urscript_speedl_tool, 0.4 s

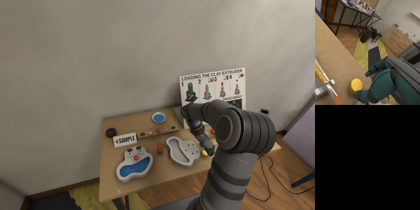R 229 591 372, 15 98 8, 49 -1 -87, 25, tips 13 14 104, 12 65 106, 5 36 62. Base. Camera 637, 0 64 76, 100 0 0

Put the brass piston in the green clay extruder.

speedl(in_tool([-0.001, 0.001, 0.045, 0.00, 0.00, 0.00]), a=5)
rq_move(177)
set_thumb([0.000, 0.000, 0.000])
set_index([0.000, 0.000, 0.000])
set_middle([0.000, 0.000, 0.000])
set_base([0.000, 0.000, 0.000])
